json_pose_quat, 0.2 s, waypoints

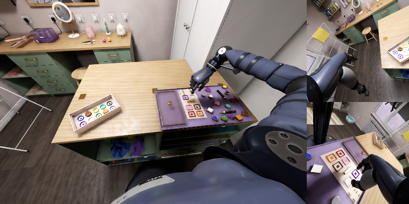R 434 -434 87, 1 1 -100, -9 100 1, 22, tips 15 21 125, 15 73 125, 7 43 74, -10 41 66, -21 39 60. L 381 421 309, 0 0 -100, -97 -26 0, 96, tips 15 12 123, 21 -106 124, 4 -106 125, -13 -107 122, -28 -104 102. Camera 120 -28 535, 58 -23 -78, -37 -93 0
{"right": {"position": [0.434, -0.434, 0.087], "rotation": [0.004, -0.044, 0.999, 0.003], "gripper": 0.022, "thumb": [0.015, 0.021, 0.125], "index": [0.015, 0.073, 0.125], "middle": [0.007, 0.043, 0.074], "ring": [-0.010, 0.041, 0.066], "little": [-0.021, 0.039, 0.060]}, "left": {"position": [0.381, 0.421, 0.309], "rotation": [0.001, -0.794, 0.608, -0.002], "gripper": 0.096, "thumb": [0.015, 0.012, 0.123], "index": [0.021, -0.106, 0.124], "middle": [0.004, -0.106, 0.125], "ring": [-0.013, -0.107, 0.122], "little": [-0.028, -0.104, 0.102]}}

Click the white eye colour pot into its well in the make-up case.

{"right": {"position": [0.424, -0.486, 0.085], "rotation": [0.002, -0.043, 0.999, 0.000], "gripper": 0.023, "thumb": [0.015, 0.020, 0.125], "index": [0.015, 0.072, 0.125], "middle": [0.007, 0.043, 0.075]}, "left": {"position": [0.380, 0.421, 0.309]}}
